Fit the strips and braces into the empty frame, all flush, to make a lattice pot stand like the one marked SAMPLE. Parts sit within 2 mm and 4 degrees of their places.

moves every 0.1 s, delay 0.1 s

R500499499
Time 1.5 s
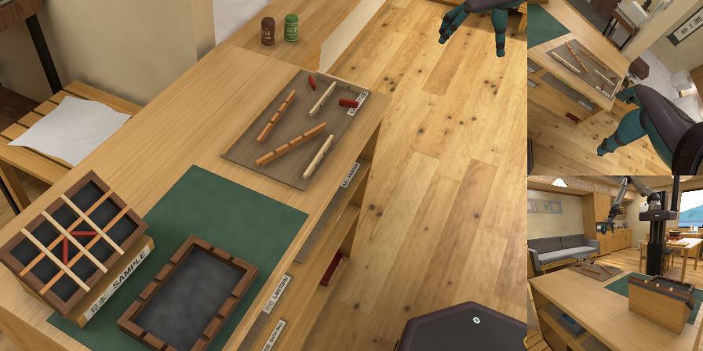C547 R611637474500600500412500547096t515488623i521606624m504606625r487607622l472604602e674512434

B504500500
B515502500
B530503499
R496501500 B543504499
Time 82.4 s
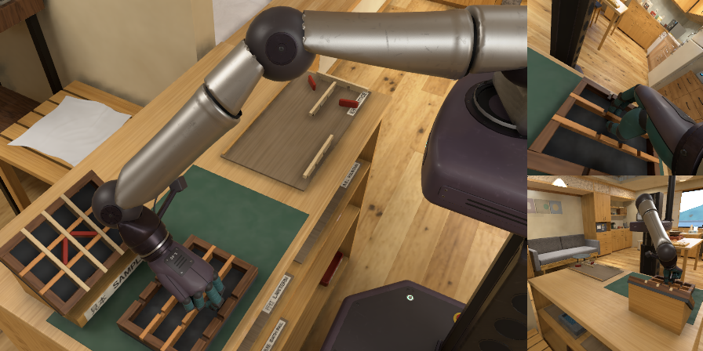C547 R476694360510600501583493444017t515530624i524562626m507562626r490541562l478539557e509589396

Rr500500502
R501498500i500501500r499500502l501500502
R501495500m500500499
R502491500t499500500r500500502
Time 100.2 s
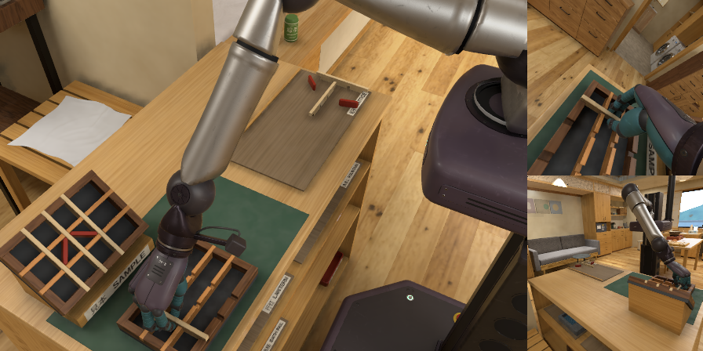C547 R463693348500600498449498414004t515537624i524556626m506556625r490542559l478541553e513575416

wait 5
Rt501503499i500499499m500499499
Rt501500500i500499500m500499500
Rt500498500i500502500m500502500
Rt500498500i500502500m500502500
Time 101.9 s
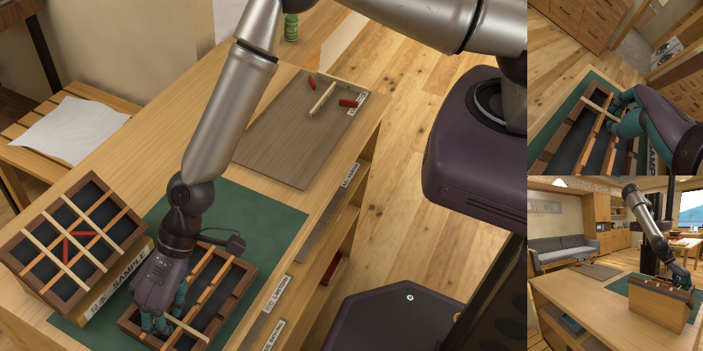C547 R463694348500600498449498414017t515531624i524563625m507563625r490539563l479539558e513575416

R502498500r500500502
R502497500t500499500r500500502
hold
R501497500r500501501
hold
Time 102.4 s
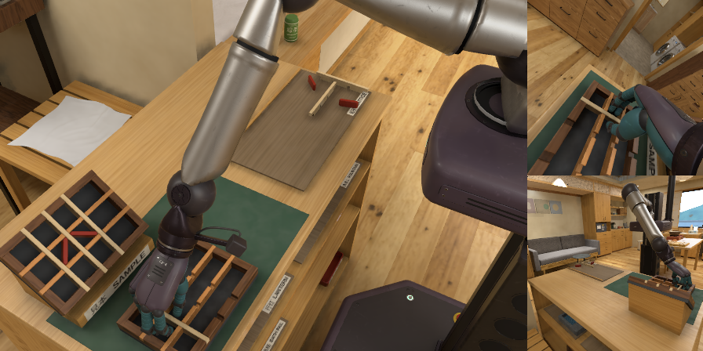C547 R463693348500600498449498414019t515530624i524564625m507564625r490540565l479539559e513574416

hold
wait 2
R501496500
R501492500
R502487501
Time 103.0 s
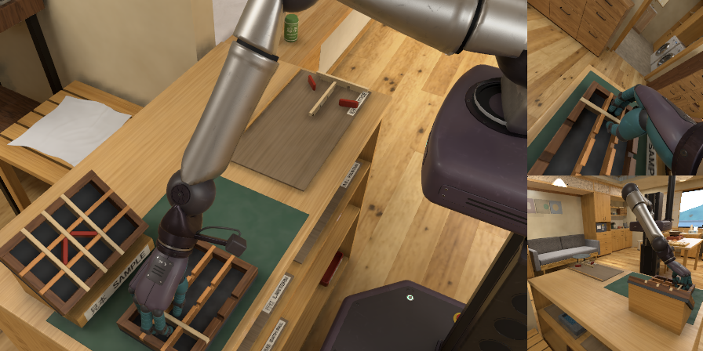C547 R463692348500600498449498414019t515530624i524564625m507564625r490540566l479539559e513573416

R502482502
R504476506500502500500
R508471512500504500500t500499500
R514474525500507500500
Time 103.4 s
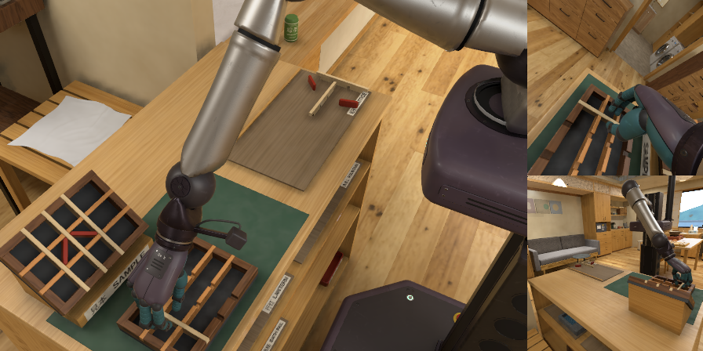C547 R463686349500600498448498415019t515530624i524564625m507564625r490540566l479539559e515567417

R520481538500511500500i500501500m500501500
R525489551500514500500
R528494558500516500500t500499500
R530498561500517500500
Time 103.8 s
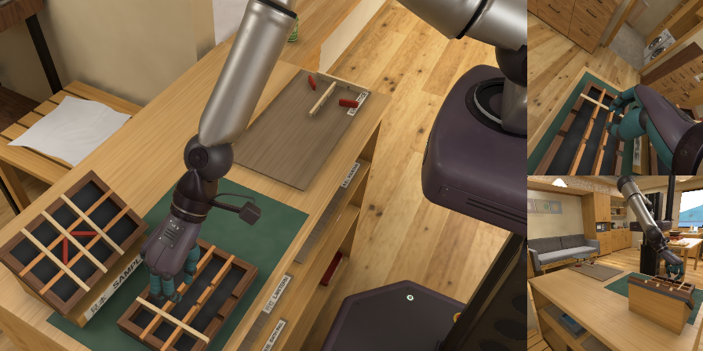C547 R470681361499600498438498422020t515529624i524565625m507565625r490540566l479539559e522560430

R530500562500517500500
R531501562500517499500e538502555
R531501562500517499500i500501500m500501500
R531501562500518499500
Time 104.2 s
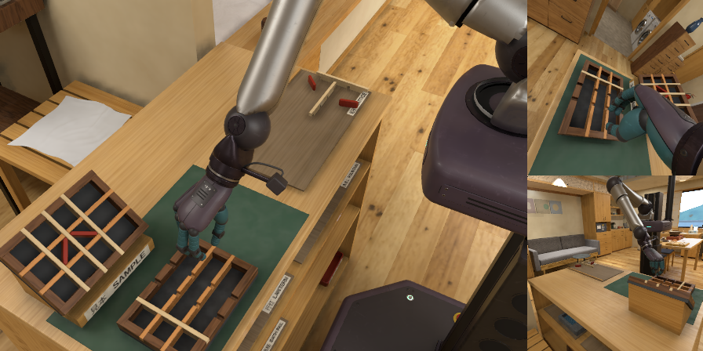C547 R480680381499600498423498436021t515529624i524565625m507565625r490540566l479539559e534561449

R531501562500518500500
R530500561501517500500
R530499561501517500500t500499500
R530498560501517499500
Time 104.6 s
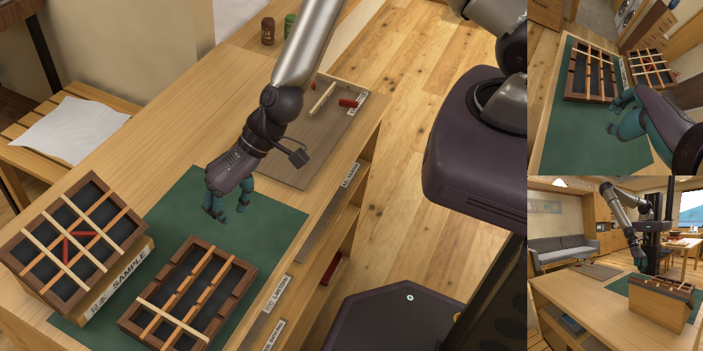C547 R490681402499600499412498452022t515529624i524566625m507566625r490540566l479539559e551561463

R531498561500518499500
R531499561500518500500e558500527
R531499562500518500500
R531499561500517500500
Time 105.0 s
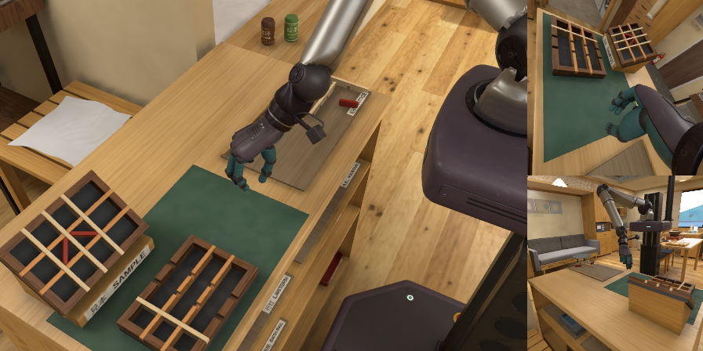C547 R500680422499600499404499471023t515528624i524566625m507566625r490540566l479539559e570561472

R531499561501517499500e555498514
R530501561501517499500
R530501562501518500500
R530501562500518500500
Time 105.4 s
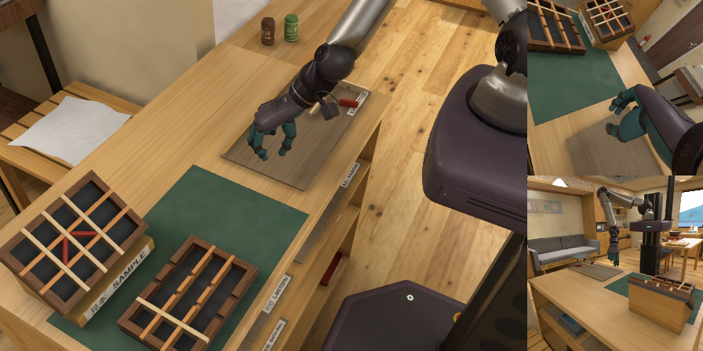C547 R510680443500600500400500491023t515528624i524566625m507566625r490540566l479539559e588561476

R531501562500518500500
R531501562500517500500
R530502562501517500500
R530503561501517500500
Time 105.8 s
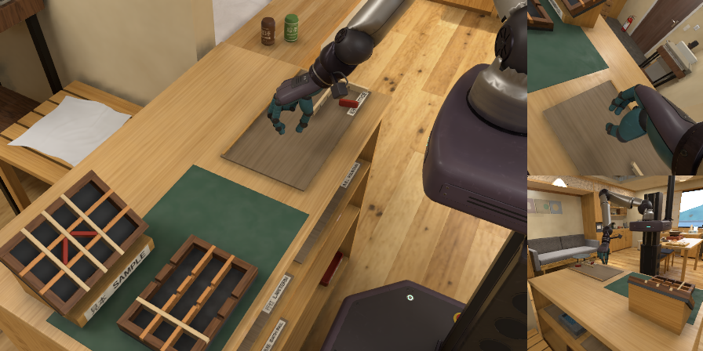C547 R520681463499600500401499511023t515528624i524566625m507566625r490540566l479539559e603560476

R531504561501518499500
R531507561500518499500
R530509560500517500500
R527510555500516500500
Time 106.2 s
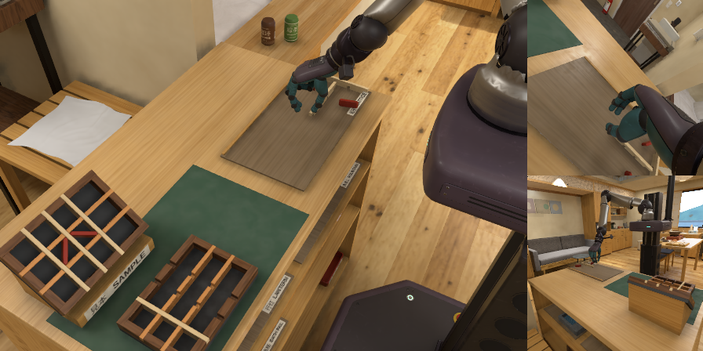C547 R530683484500600500405500531023t515528624i524566625m507566625r490540566l479539559e612561475

R525509549501514500500
R521510540501512500500
R517510532501509500500
R511510521501506500500
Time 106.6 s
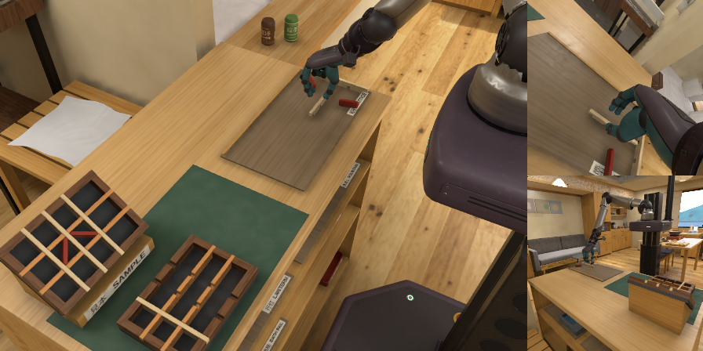C547 R538686500500600500411500546023t515528624i524566625m507566625r490540566l479539559e616565475

R506509511500504500500
R503506504
hold
hold
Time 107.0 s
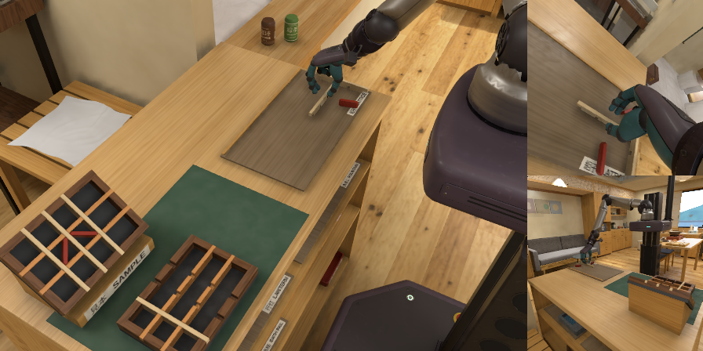C547 R541689504500600500413500549023t515528624i524566625m507566625r490540566l479539559e616567476

hold
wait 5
R499500498
hold
hold
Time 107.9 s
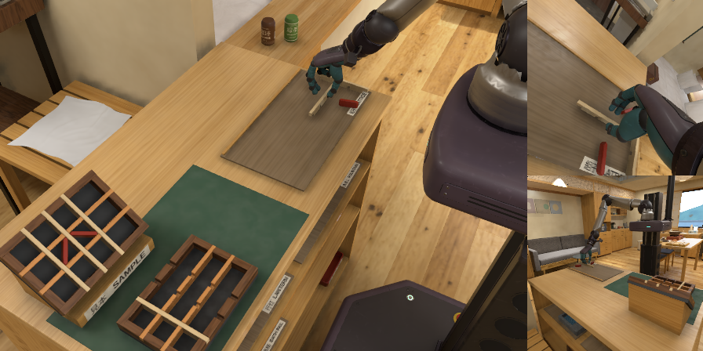C547 R541690504500600500413500550023t515528624i524566625m507566625r490540566l479539559e616567476

R500499498
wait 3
R501501499
R502503499
R502506499501500499500
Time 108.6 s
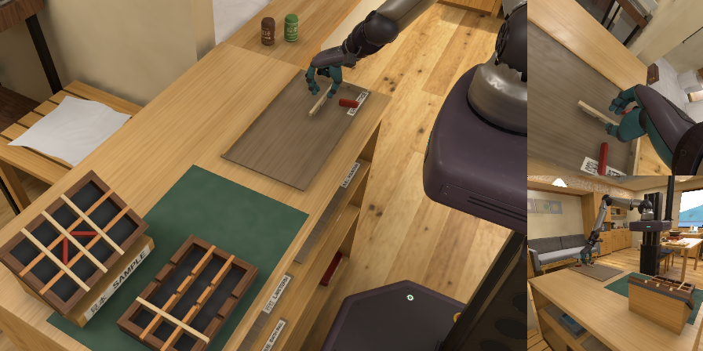C547 R541690504500600500413500550023t515528624i524566625m507566625r490540566l479539559e616568476

R502508499i500499500
R502510499t501505499i500497499m500498499r500500499l500500499
R502510499t500503500i500497500m500498500r499500500l500500501
R501509499t500503500l501500500
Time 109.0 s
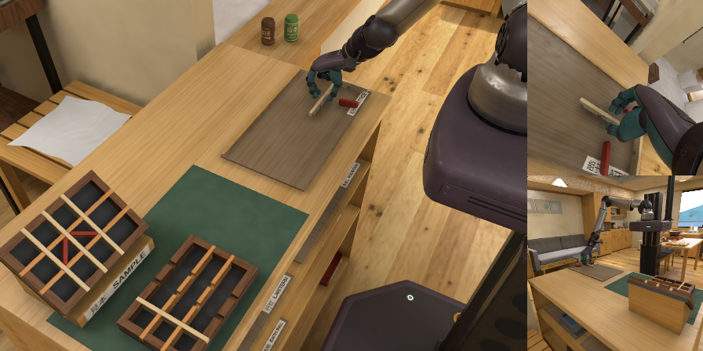C547 R541693504501600501413500550018t515531624i524563625m507564625r490540565l479539559e616570477

R501506499t500503500i499498500m500498500r500500498l500500498
Rt500501500i500499500m500499500r500500501l500499500
Rt500499500i500501500l500500501
R500500499
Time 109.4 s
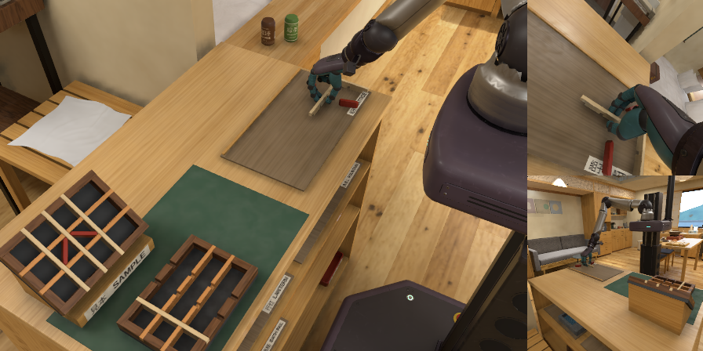C547 R541695504501600501413500550016t515532624i524562625m507563625r490540566l479539559e616572477

Rt500501500i500499500r500501500
R500500498t500505499i500497499m500498499r500500497l500500498
Rt500501500i500499500m500499500r500500499l500500499
Rt500504499i500498499m500498499r500500498l500500498
Rt500499500i500501500m500501500r500500501l501500501
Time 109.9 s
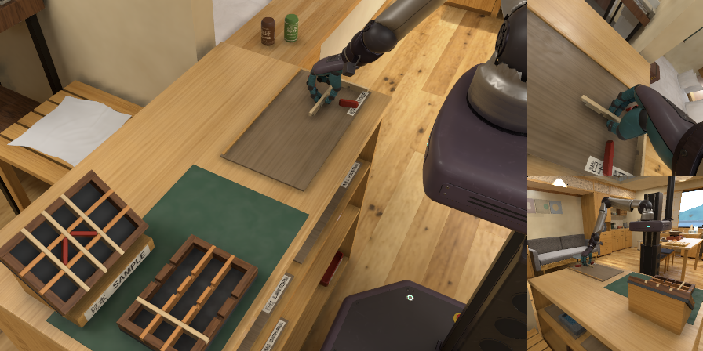C547 R541695504501600501413500550011t515535623i524561625m507561624r490540564l478539558e616572477

Rt500503500i500499500m500499500r500500499l501500499
Rt500498501i500501501m500501501r500500502l500500501
Rt500502500i500499500m500499500r500500499l500500499
Rt500498501m500499501r500500502l500500501
Rt500503500m500499500r500500501
Ri500497500m500496500
Rt500504500m500495500l500500501
Rt500503500i500497500
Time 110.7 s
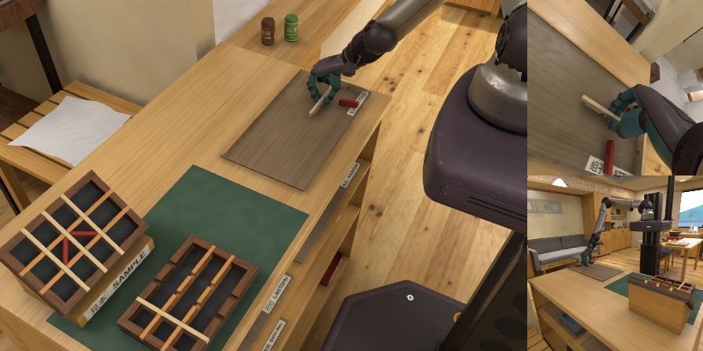C547 R541695504501600501413500550007t515537624i524559625m507559625r490540566l479539559e616572477

Rt500499500i500496500
Ri500498501m500501500
Rt500505499i499500500m500498499r500500499l501500499
Rt500508498i499500499m499497499r500500497l501500497
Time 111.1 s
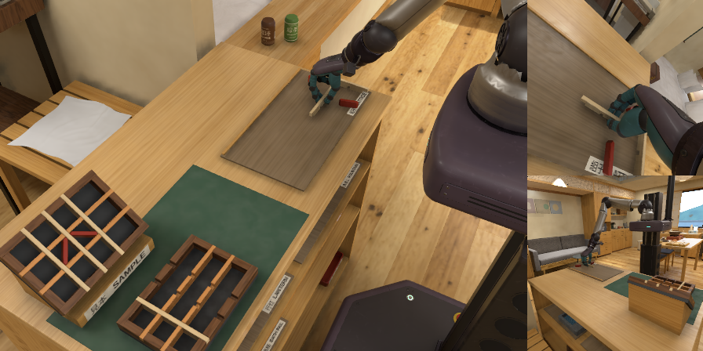C547 R541695504501600501413500550007t515535624i524557626m507558625r490540566l478539560e616572477

hold
Ri500497499m500496499r500500497l500500497
Rr500500497l500500498
Rt500505499l500500498
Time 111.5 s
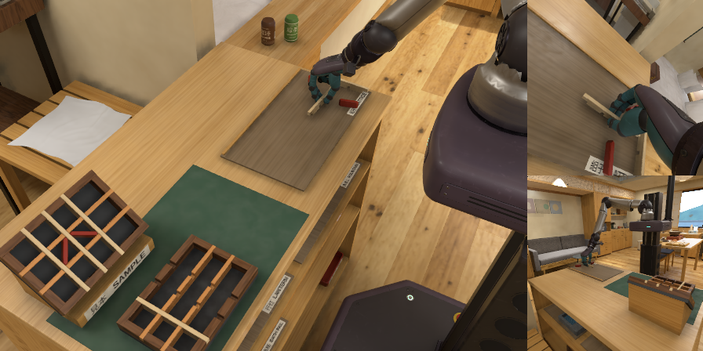C547 R541695504501600501413500550005t515538624i524558625m506557626r490540563l479539556e616572477

Rr500501498l500501498
hold
hold
R500498499r500501498
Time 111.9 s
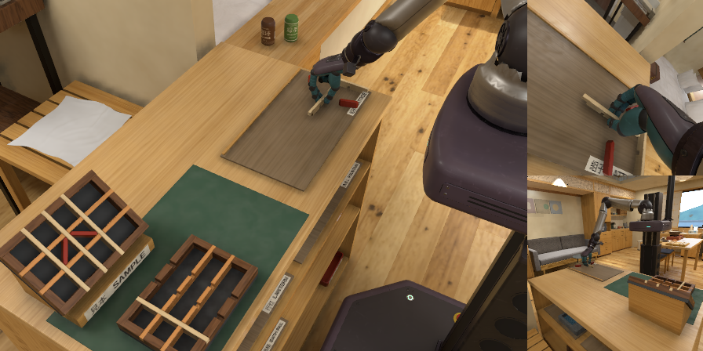C547 R541695504501600501413500550005t515538625i524558625m507557626r490541560l478540554e616572477

R500495499
R500489499
R500484498
R498478495500499500500
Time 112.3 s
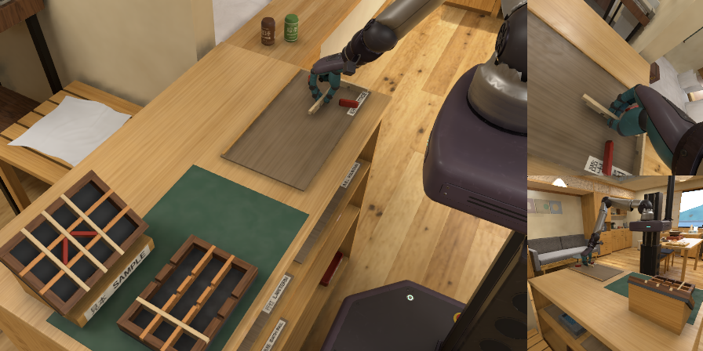C547 R541693504501600501413500550005t515538625i524558625m507557626r490542559l478540554e616570477

R496475489500497500500
R490477477500493500500
R485482466500489501500
R479489455500486501500e495494499
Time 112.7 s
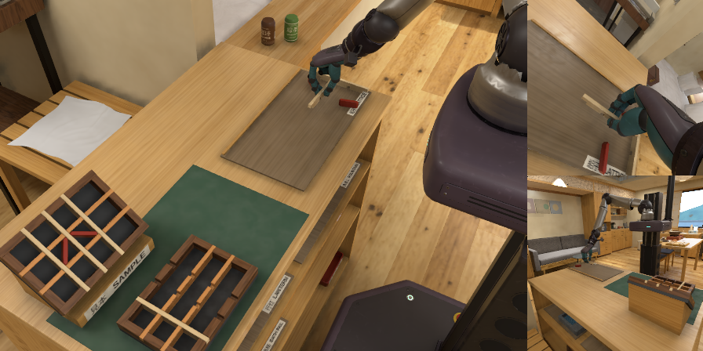C547 R539686499501600501411500546005t515538625i524558625m507557626r490542559l478540554e615563475

R476494449500484501500
R475497445500483500500
R474498444500483500500
R474499445499483500500
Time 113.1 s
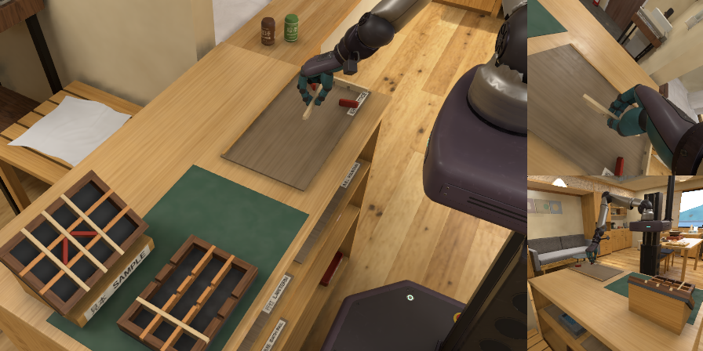C547 R531684483500600501404500529005t515538625i524558625m507557626r490542559l478540554e611562476

R473500445499483500500e476505504
R473500445499483500500
R474499445500483501500
R475499445500483501500
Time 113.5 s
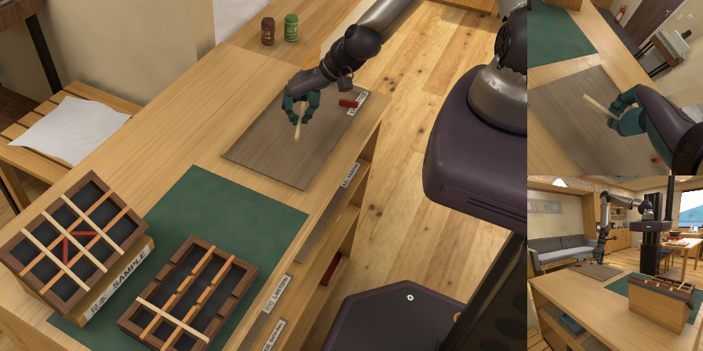C547 R522684465500600500400500510005t515538625i524558625m507557626r490542559l478540554e602563477

R476499445500483501500
R477499444500482500500
R477500444500482500500
R477499444500483500500
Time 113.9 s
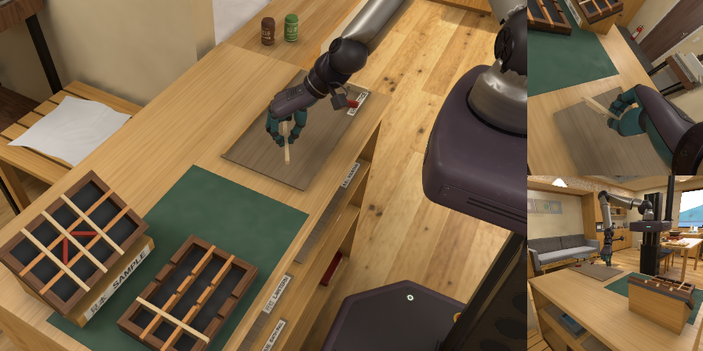C547 R513684447499600500401499490005t515538625i524558625m507557626r490542559l478540554e589564477

R476499445499483501500
R475498445499483501500
R475499445499483501500
R474499445500483501500
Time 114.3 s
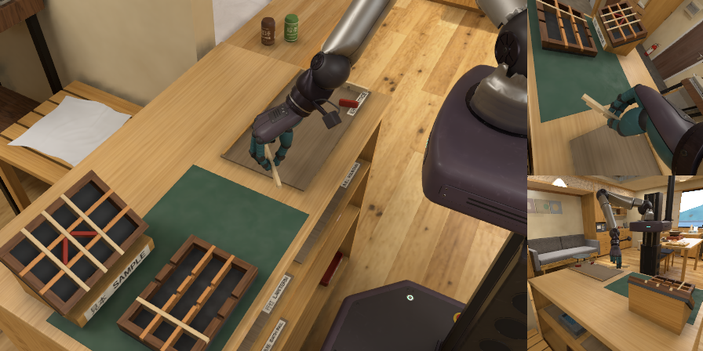C547 R505684429499600500405499470004t515538625i524557625m507557626r490542559l478540554e573564474

R473499445500483500500
R474498445500483500500
R475498444500483500500
R476499445500483501500t501506498m499496498
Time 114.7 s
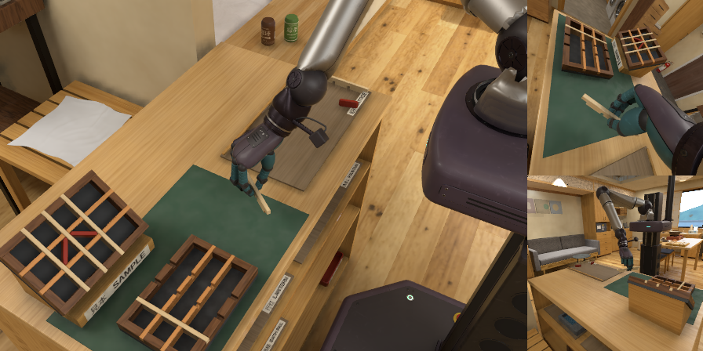C547 R495684411499600499412499452004t515538625i524557625m507557626r490542559l478540554e555564466

R476499445500483501500
R476499446499483501500
R476499446499483501500
R476500447500483501500
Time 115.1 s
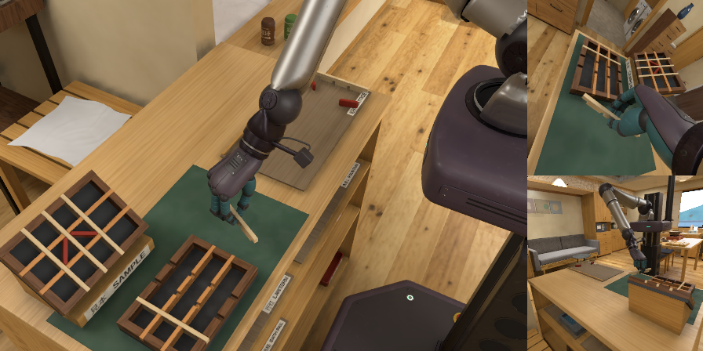C547 R487684393499600499423498436004t515538624i524558625m506556625r490542559l478540554e540564455

R476501446500483501500
R475501446500483500500
R475501447500483500500
R477502451500484500500
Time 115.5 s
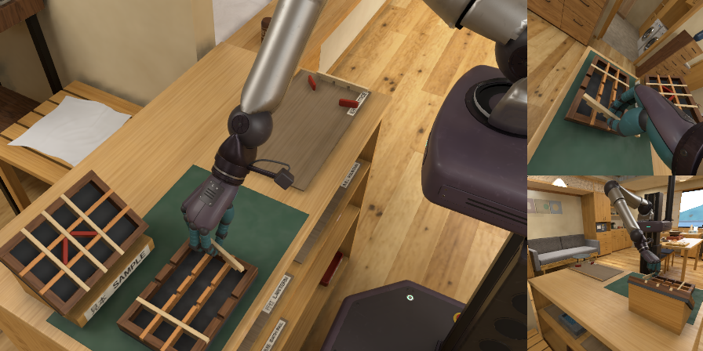C547 R478684376499600499437498422004t515538624i524558625m506556625r490542559l478540554e527564441

R481503455499486501500
R485505463499488501500e480510467
R489506471499491501500
R492507481500494501500
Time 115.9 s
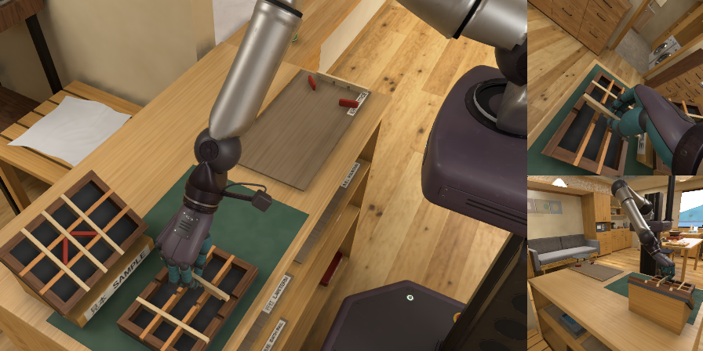C547 R471686363499600498449498414004t515538624i524558625m506556625r490542559l478540554e521567432

R496508490
R499505496
hold
R501500500
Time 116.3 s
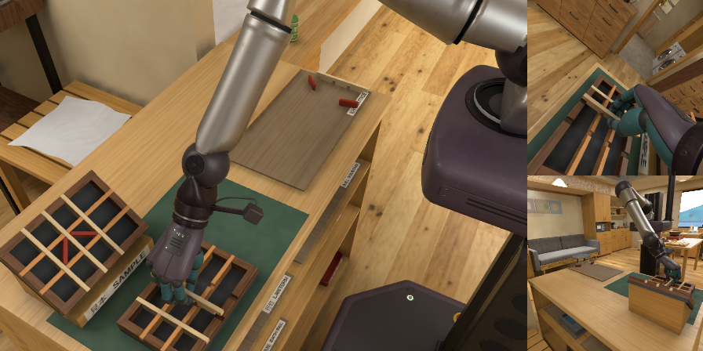C547 R469688358498600498454498411004t515538624i524558625m506556625r490542559l478540554e518569426

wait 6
R502499501
Rt500505499m500497499
hold
hold
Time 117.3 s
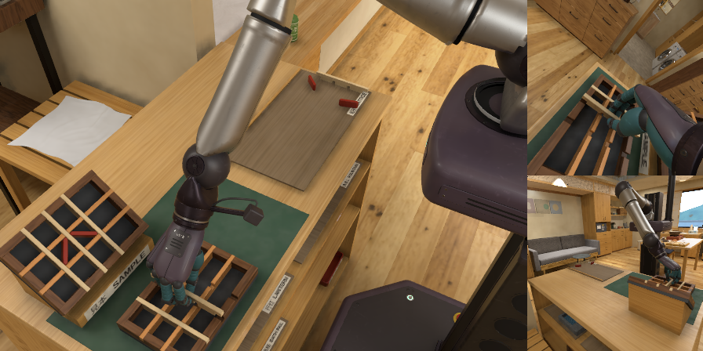C547 R469688358498600498454498411005t515537625i524558625m506556626r490542559l478540554e518570427

hold
hold
R500500500501499500500
hold
hold
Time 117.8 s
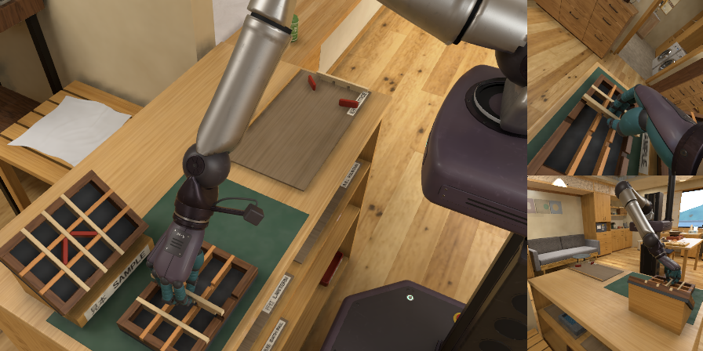C547 R469689358498600499454498411005t515537625i524558625m506556626r490542559l478540554e517569426

R500500500
R501500501
R501501501
R501502501
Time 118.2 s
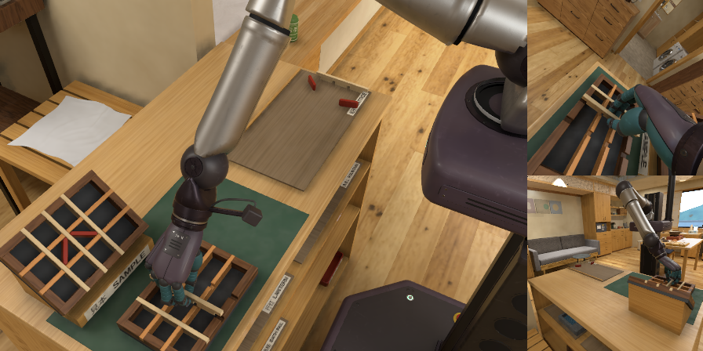C547 R469689358498600499455498411005t515537625i524558625m506556626r490542559l478540554e517570426

R501502501
R501503500
R501503500
R501504500
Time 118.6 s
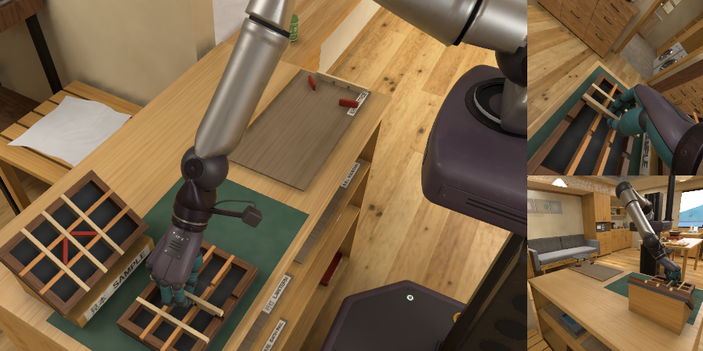C547 R469690358498600499455498411005t515537625i524558625m506557626r490542559l478540554e517571426

R501503501
R501502501
hold
hold
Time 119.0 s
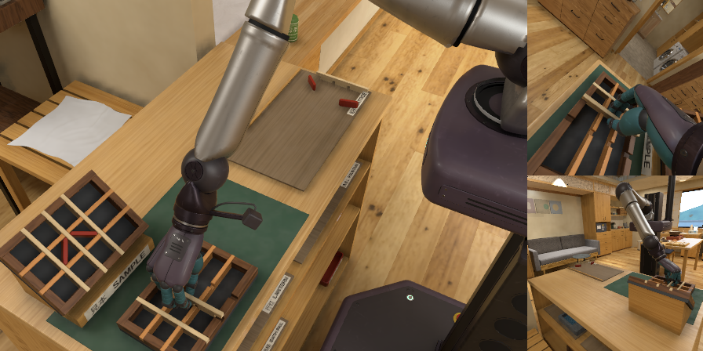C547 R469691358498600499455498411005t515537625i524558625m506557626r490542559l478540554e517572426

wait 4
Rt499505498
R501500500
hold
hold
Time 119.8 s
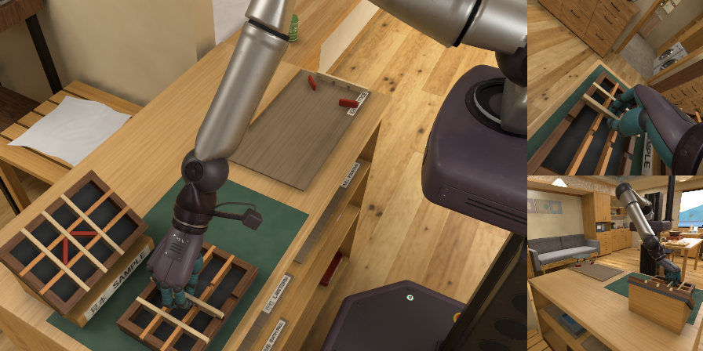C547 R469691358498600499455498411005t515537624i524557625m506556626r490542559l478540554e517572426

R501500500
R501501500
hold
R502501500
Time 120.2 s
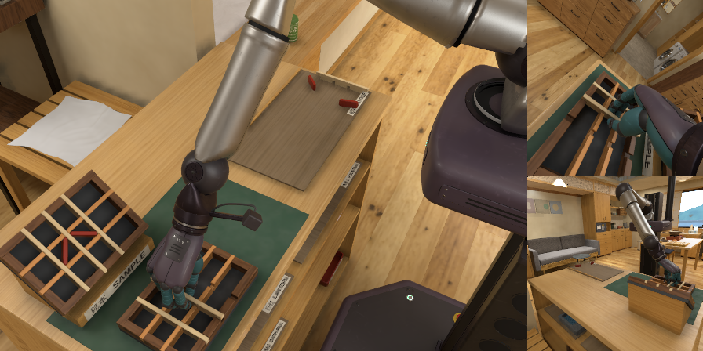C547 R469692358498600499455498411005t515537624i524557625m506556626r490542559l478540554e517572426

R502502500
R501503500
R501504500
R501503500
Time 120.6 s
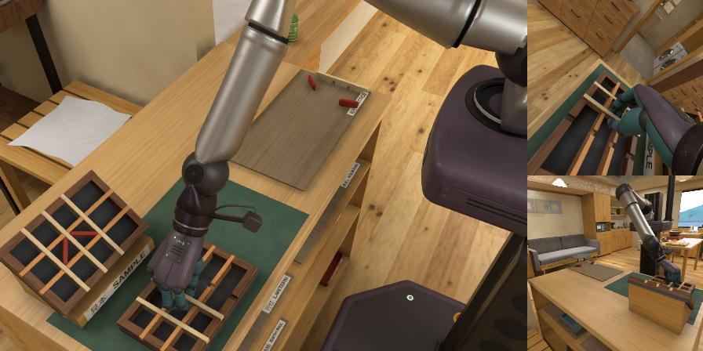C547 R469693358498600499455498411005t515537624i524557625m506556626r490542559l478540554e516573426

R501502500
hold
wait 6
Rt500503499i500499499m500499499
Rt500501500i500500501m500499500
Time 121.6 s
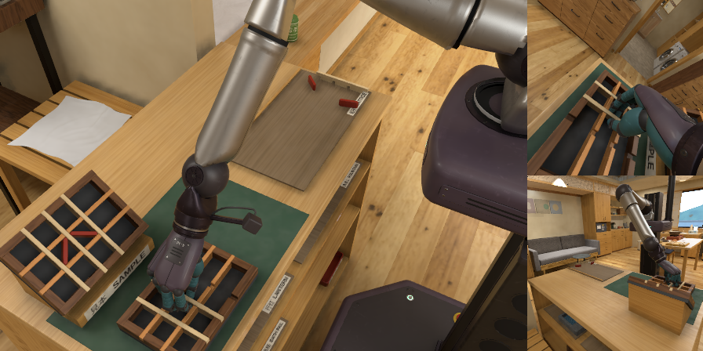C547 R469694357498600499455498411005t515537624i524557625m506556626r490542559l478540554e516574426

Rt500498500i500502500m500502500
Rt500497500i500503500m500503500
Rt500498500
Ri500501500
